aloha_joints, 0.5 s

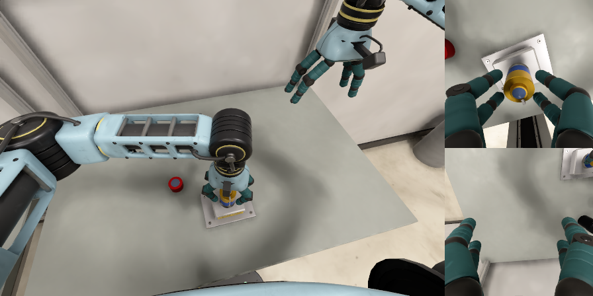R joints 105 56 -83 100 -78 107 133, 463 -261 278, 0 0 -100, -5 100 0, 112, tips 19 -66 131, 19 66 131, -19 66 131, -19 -66 131. L joints 78 12 -88 111 -101 94 -4, 322 -42 93, 0 0 -100, -23 -97 0, 43, tips 18 30 131, 19 -30 131, -19 -30 131, -19 29 132. Torso joints 716. Base. Camera 126 -9 556, 58 -6 -81, -10 -100 0
[1.362, 0.202, -1.533, 1.942, -1.768, 1.642, -0.074, 0.38, 0.018, 0.030, 0.131, 0.019, -0.030, 0.131, -0.019, -0.030, 0.131, -0.019, 0.029, 0.132, 1.836, 0.983, -1.454, 1.744, -1.361, 1.870, 2.318, 1.00, 0.019, -0.066, 0.131, 0.019, 0.066, 0.131, -0.019, 0.066, 0.131, -0.019, -0.066, 0.131, 0.716, 0.000, 0.000, 0.000]

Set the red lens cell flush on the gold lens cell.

[1.428, 0.312, -1.419, 2.004, -1.654, 1.725, 0.014, 0.45, 0.018, 0.033, 0.132, 0.019, -0.033, 0.131, -0.019, -0.033, 0.131, -0.019, 0.033, 0.132, 1.836, 0.980, -1.455, 1.743, -1.361, 1.870, 2.320, 1.00, 0.019, -0.066, 0.131, 0.019, 0.066, 0.131, -0.019, 0.066, 0.131, -0.019, -0.066, 0.131, 0.716, 0.000, 0.000, 0.000]
